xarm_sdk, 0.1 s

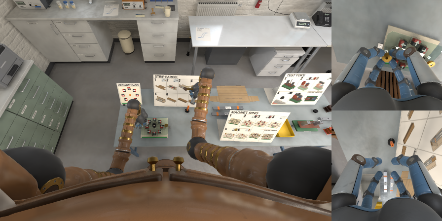R 626 -237 236, 0 0 -100, 71 -71 0, 46, tips 0 -32 179, 32 0 179, 0 33 179, -32 0 179. L 496 195 104, -1 -1 -100, 87 -49 0, 25, tips 0 23 179, 22 0 179, 0 -22 179, -22 0 179. Base. Head 0 63. Camera 99 0 1106, 45 0 -89, 0 -100 0
right.set_servo_cartesian([626.4, -237.1, 236.1, -179.8, -0.2, 45.0])
right.set_gripper_position(198)
right.move_thumb(0.0, -32.5, 178.5)
right.move_index(32.3, -0.2, 179.0)
right.move_middle(0.2, 32.7, 178.6)
right.move_ring(-32.5, 0.0, 179.3)
left.set_servo_cartesian([495.9, 194.6, 103.9, -179.9, 0.6, 60.9])
left.set_gripper_position(108)
left.move_thumb(0.0, 22.6, 179.0)
left.move_index(22.5, 0.2, 178.7)
left.move_middle(-0.2, -21.8, 179.1)
left.move_ring(-22.2, 0.0, 178.6)
base.move(0.0, 0.0, 0.0)
head.move(-0.1, 63.0)

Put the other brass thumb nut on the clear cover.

right.set_servo_cartesian([626.5, -237.1, 236.1, -179.8, -0.2, 45.0])
right.move_index(32.2, -0.2, 179.0)
right.move_middle(0.2, 32.4, 177.9)
right.move_ring(-32.4, 0.0, 179.3)
left.set_servo_cartesian([490.5, 194.6, 103.8, -179.9, 0.6, 65.6])
left.set_gripper_position(44)
left.move_thumb(0.0, 14.3, 174.8)
left.move_index(10.5, -0.2, 172.9)
left.move_middle(0.2, -9.8, 173.4)
left.move_ring(-11.6, -0.2, 173.3)
base.move(0.0, -0.1, 0.0)
